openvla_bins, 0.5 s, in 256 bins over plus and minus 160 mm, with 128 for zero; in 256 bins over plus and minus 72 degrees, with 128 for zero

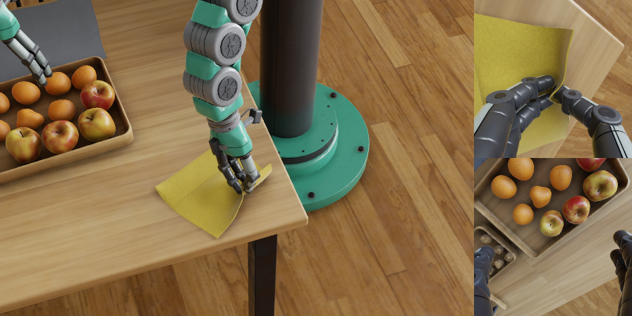R -422 -166 1450, 2 62 78, 96 21 -19, 126, tips 0 -75 146, 12 74 147, -12 74 147. L 14 50 1524, 24 77 59, 65 32 -69, 0, tips 0 8 147, 12 -6 148, -12 -5 149. Camera 1259, -2 -62 -78

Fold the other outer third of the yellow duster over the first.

128 128 128 128 128 128 255 128 128 128 128 128 128 128 128 128 107 97 122 104 147 114 0 128 128 128 128 128 128 128 128 128
